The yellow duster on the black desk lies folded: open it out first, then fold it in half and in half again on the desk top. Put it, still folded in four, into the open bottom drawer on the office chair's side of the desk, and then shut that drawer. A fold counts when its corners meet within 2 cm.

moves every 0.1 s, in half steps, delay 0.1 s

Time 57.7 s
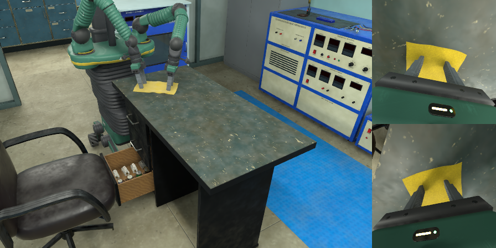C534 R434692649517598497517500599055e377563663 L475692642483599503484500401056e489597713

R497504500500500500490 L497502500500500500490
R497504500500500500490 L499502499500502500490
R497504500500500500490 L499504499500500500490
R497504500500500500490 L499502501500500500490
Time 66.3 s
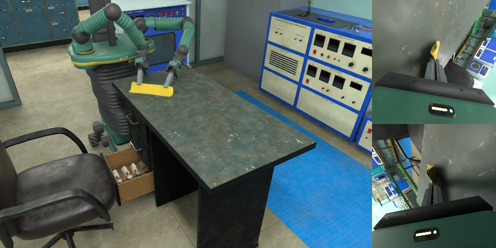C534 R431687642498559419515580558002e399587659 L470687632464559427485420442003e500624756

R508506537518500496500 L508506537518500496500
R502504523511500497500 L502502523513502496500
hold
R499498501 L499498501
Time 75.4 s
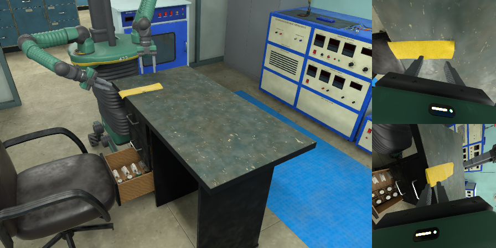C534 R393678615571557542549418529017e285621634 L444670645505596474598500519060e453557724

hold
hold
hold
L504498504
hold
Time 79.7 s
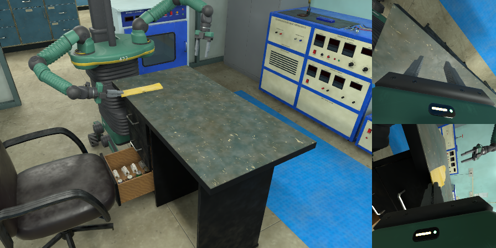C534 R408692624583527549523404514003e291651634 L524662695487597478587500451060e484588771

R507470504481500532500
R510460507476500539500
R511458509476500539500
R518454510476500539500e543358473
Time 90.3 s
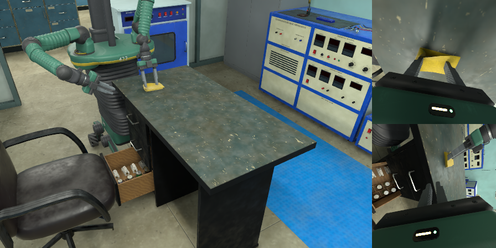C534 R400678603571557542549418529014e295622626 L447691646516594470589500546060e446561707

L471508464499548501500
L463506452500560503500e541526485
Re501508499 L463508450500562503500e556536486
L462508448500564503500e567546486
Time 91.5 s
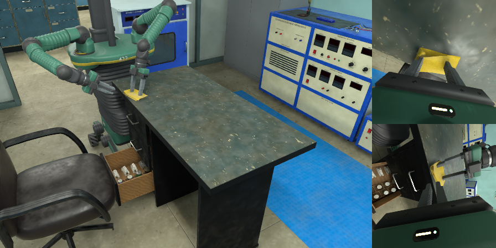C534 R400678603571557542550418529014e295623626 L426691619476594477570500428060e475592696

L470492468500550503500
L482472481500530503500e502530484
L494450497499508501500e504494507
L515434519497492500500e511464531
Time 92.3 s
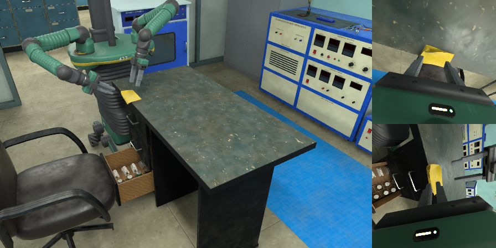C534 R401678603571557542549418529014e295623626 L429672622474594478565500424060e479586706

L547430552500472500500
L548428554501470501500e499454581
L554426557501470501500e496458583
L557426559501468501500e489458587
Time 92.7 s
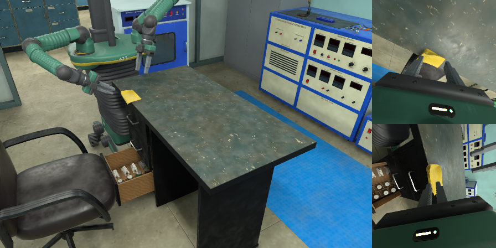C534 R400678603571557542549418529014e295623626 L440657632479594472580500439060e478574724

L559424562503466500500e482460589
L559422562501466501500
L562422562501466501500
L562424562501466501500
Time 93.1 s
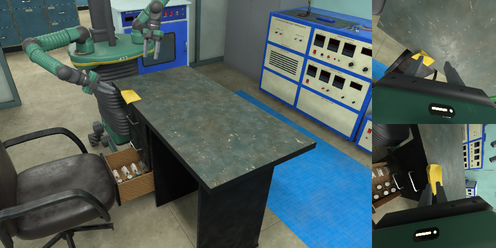C534 R400678603571557542549418529014e295623626 L452642645487594468592500461060e473567744

L557428559501468501500
L536454541503480500500
hold
L501496501
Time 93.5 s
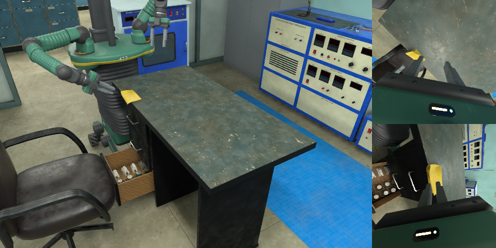C534 R400678603571557542549418529014e295623626 L460632653491594467597500475060e469564754

L500496500500500500500
hold
hold
R513516499506498489540
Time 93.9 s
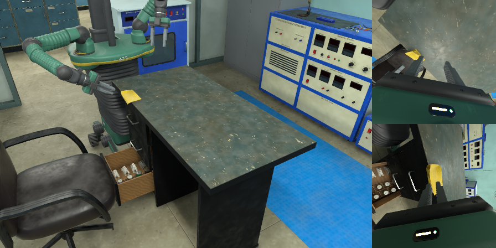C534 R401678603571557542549418529014e295623626 L460632653492594467597500475060e469564754

R528536495513498476540 L501498501
R536546494518500469540
R534542495516500471527
R534536501513500476500
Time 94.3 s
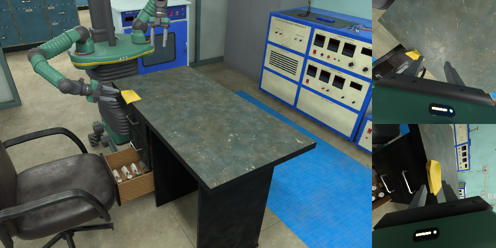C534 R407686602579538548532407520054e301641624 L460632653492594467597500475060e469564753

R535530505510502482500
R536520512506502489500
R532510516 L500498503
R529504519e511516500
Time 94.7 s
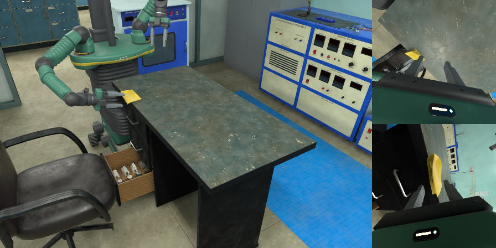C534 R414692603582528549524404515056e306650624 L460632653492594467597500475060e469564753

R528502518500500500500e511514500
R518498513e507506499
hold
hold
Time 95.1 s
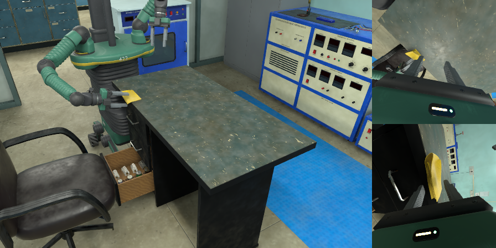C534 R418692606582528550524404514056e307652624 L460632653491594467597500475060e469564753

hold
R501498501500500500460
R501498501500500500460
R500498503500500500460
R499496501499500499464
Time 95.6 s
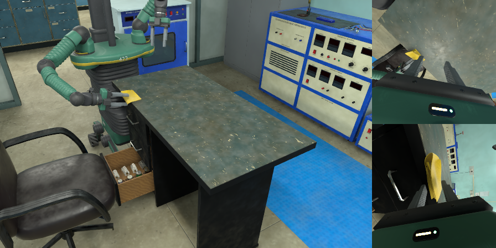C534 R418692606582528550524404514029e307652624 L460632653491594467597500475060e469564753

hold
hold
hold
hold
hold
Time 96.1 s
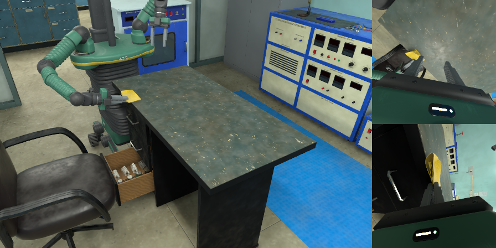C534 R418692606583527549523404515005e307652624 L460632653491594467597500475060e469564753

hold
R503478503493500513500
R506454506487500524500
R508440509484500529500
R507440510482500528500
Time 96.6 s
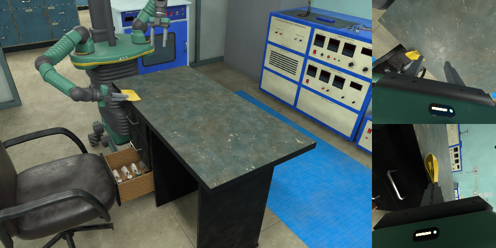C534 R419686606579539547533408520004e305638621 L460632653491594467597500475060e469564753

R500444508475490526500
R490452507471480525500
R477470508466466519500
R466490508463454513500e534460490
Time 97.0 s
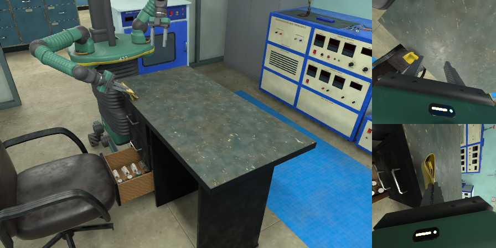C534 R418676607565561545546421540004e309618618 L460632653492594467597500475060e469564753

R460500505463448510500
R459504503463446510500
R459504503460446510500
R459502503460446510500
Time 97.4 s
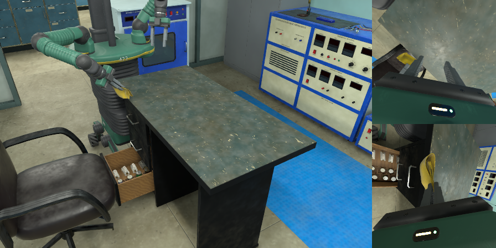C534 R410677608543578546530440574004e315611617 L460632653492594467597500475060e469564753

R463504505462446512500e520470500
R466508505463446510500e520472500
R467512503463446510500e517468503
R470512503463448510500e514466506
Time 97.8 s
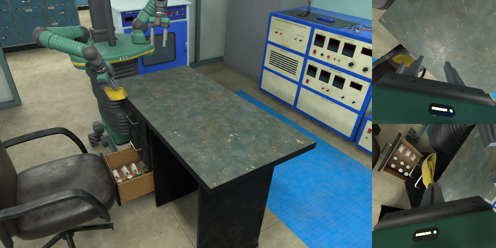C534 R402678608521591535500465594004e318605618 L460632653491594467597500475060e469564753

R472512502460448510500e510468507
R472512502460448510500
R472510502462448509500
R474508502464450509500
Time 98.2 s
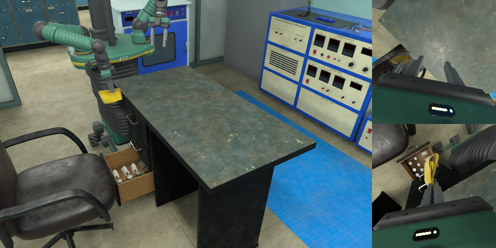C534 R396682609505599512466490593004e319597620 L460632653491594467597500475060e469564753

R484504501479468507500
R496498501491488503500
hold
hold
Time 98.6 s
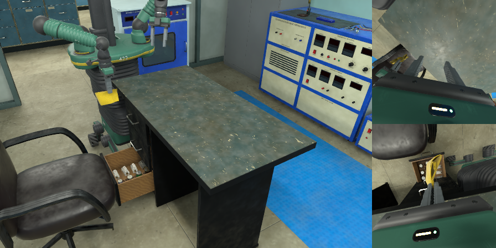C534 R394683609500600499448500586004e319594622 L460632653491594467597500475060e469564753

hold
hold
R499500501 L499498501
R499506501e499516499 L499506501e504514499
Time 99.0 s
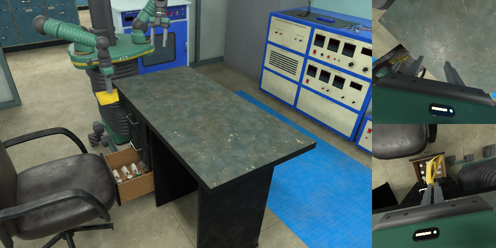C534 R394683609500600500449500586004e319594622 L460632653491594467597500475060e469564753

R499518501e499528499 L499518501e503526500
R499532501e501540499 L500532503e501538499
R499544501e503544497 L500544503e501542499
R500550503e503548497 L500550503e501544499
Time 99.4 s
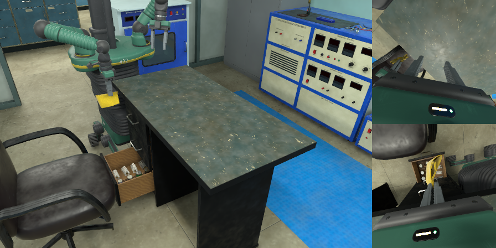C534 R394690609500600500449500586004e319602621 L460639653491594467597500475060e470571753

R500548503e503546497 L499548501e501544499
R499542501e501544499 L499544501e501544499
R500540500e501542499 L499540501e501542499
R500536500e501542499 L500536503e500540500
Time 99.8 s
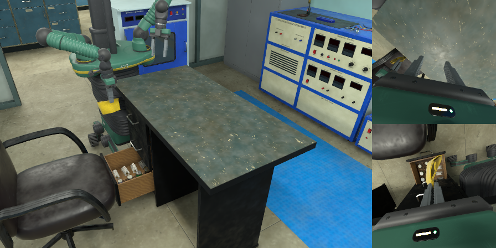C534 R394700609500600500449500586004e319611621 L460649653491594467597500475060e470580753

R500536503e501540499 L500536503e500540500
R499538501e500540500 L500538503e500540500
R499538501e501542499 L499538501e500542497
R500536500e500542500 L499538501e499542499
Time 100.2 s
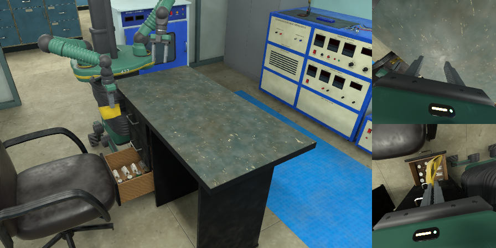C534 R394709609500600500449500586004e319620621 L460658653491594467597500475060e470588753

R500538503e501544499 L499540501e500544500
R500538503e501544499 L500538503e500544500
R499538501e501542499 L500538503e501544499
R500532500e501538501 L499532501e500542500
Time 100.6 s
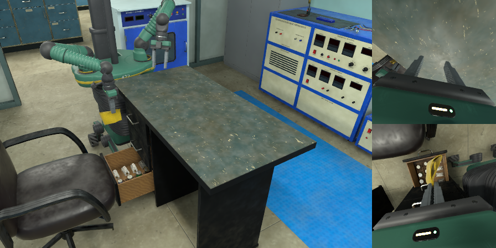C534 R394717609500600500449500586004e319628621 L460667653491594467597500475060e470597753

R500520500e500532503 L499520501e499534499
hold
hold
hold
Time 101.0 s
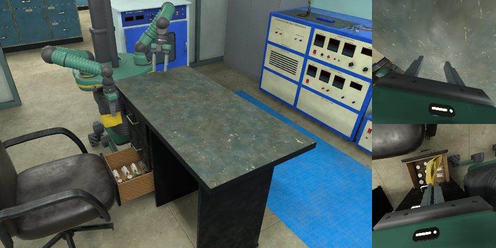C534 R394720609500600500449500586004e319632621 L460669653491594467597500475060e469602754

hold
hold
hold
Re506490503
Re517460515
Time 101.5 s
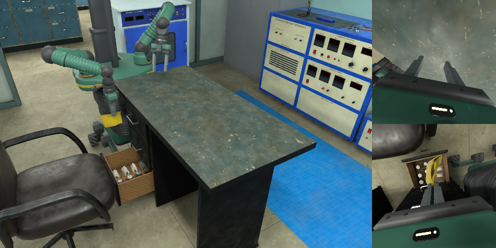C534 R394720609500600500449500586004e319632622 L460669653491594467597500475060e470602753

R500498503e529434528
Re537424536
Re543430539
Re546436539
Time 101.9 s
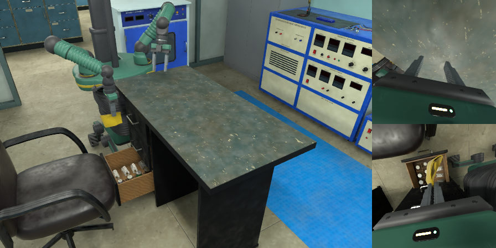C534 R394720609500600500449500586004e326617628 L460669653491594467597500475060e470602753

Re546444539
R499496501e547452538
Re547460538
Re547466535
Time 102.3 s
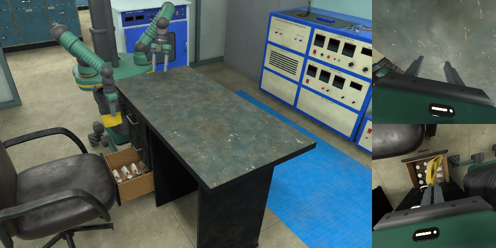C534 R394720609500600500449500586004e336606637 L460669653491594467597500475060e469602753

Re546470534
R499500501e545476529
R496534504e540500504
R494576508
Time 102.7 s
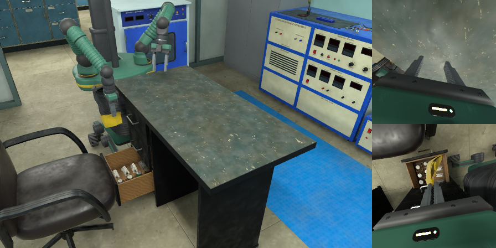C534 R394723609500600500449500586004e345602642 L460669653491594467597500475060e470602753

R493604513
R493610513
R493610513 L499498501
R493608515
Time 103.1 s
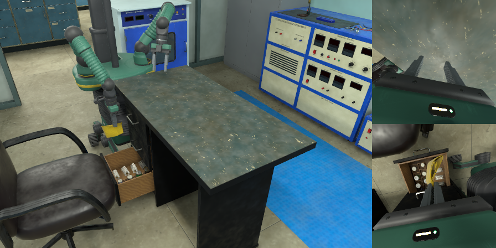C534 R392746611500600500449500586004e353613632 L460669653491594467597500475060e469602754

R493608515
R494606514
R497604514
R498602516
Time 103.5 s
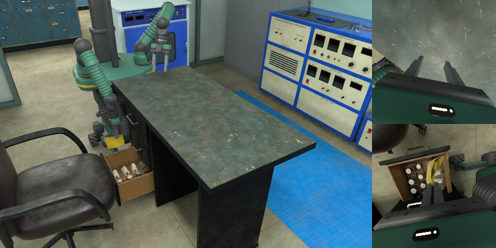C534 R391769614500600500449500586004e365628626 L460670653491594467597500475060e469602754

R502602517
R502600517
R505598517500500500500
R505594517
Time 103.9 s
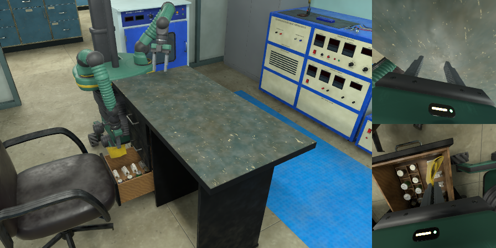C534 R392790617500600501448499586004e378645625 L460670653491594467597500475060e469602754

R504588518
R502580517
R504572516
R505568514
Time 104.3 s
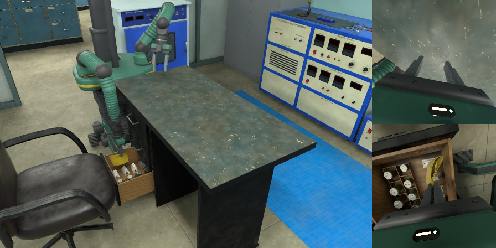C534 R393808620500600501449499586004e385662627 L460670653491594467597500475060e469602754

R506558506
R509548495
R512538486
R513530482
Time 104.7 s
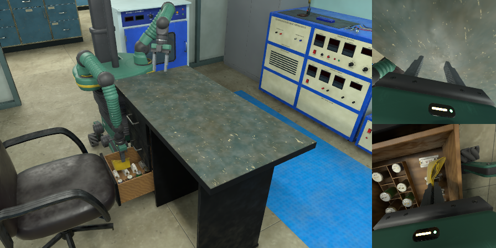C534 R394819620500600501449499586004e384674627 L460670653491594467597500475060e470602754

R513524479
R513522479
R512522478
R510524479
